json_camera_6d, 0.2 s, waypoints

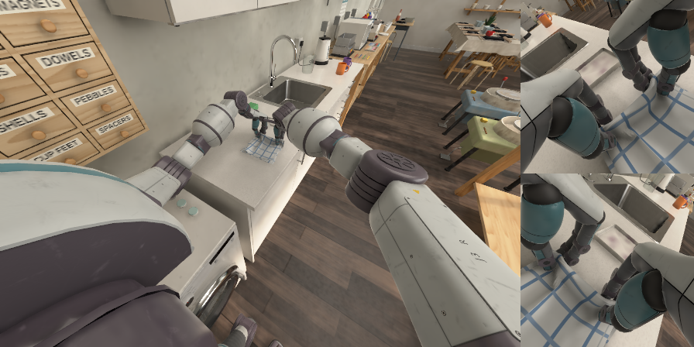R 97 -179 946, -7 65 76, 26 -72 64, 2, tips 21 47 153, 30 69 155, 6 69 155. L -1 -222 985, 5 70 71, -75 50 -44, 1, tips 21 -48 153, 30 -70 155, 6 -69 154. Head 33 49. Camera 1535, 0 -66 -75
{"right": {"position": [0.097, -0.179, 0.946], "rotation": [-0.963, -0.242, 0.120, 0.261, -0.723, 0.640], "gripper": 0.002, "thumb": [0.021, 0.047, 0.153], "index": [0.030, 0.069, 0.155], "middle": [0.006, 0.069, 0.155]}, "left": {"position": [-0.001, -0.222, 0.985], "rotation": [0.662, 0.513, -0.547, -0.748, 0.496, -0.441], "gripper": 0.001, "thumb": [0.021, -0.048, 0.153], "index": [0.030, -0.070, 0.155], "middle": [0.006, -0.069, 0.154]}, "head": [0.576, 0.849]}

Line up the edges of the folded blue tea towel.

{"right": {"position": [0.103, -0.187, 0.954], "rotation": [-0.963, -0.242, 0.121, 0.262, -0.727, 0.635], "gripper": 0.017, "thumb": [0.022, 0.038, 0.153], "index": [0.030, 0.078, 0.154], "middle": [0.006, 0.077, 0.155]}, "left": {"position": [0.005, -0.231, 0.992], "rotation": [0.664, 0.511, -0.547, -0.747, 0.498, -0.441], "gripper": 0.016, "thumb": [0.021, -0.038, 0.153], "index": [0.030, -0.078, 0.154], "middle": [0.006, -0.077, 0.154]}, "head": [0.576, 0.853]}
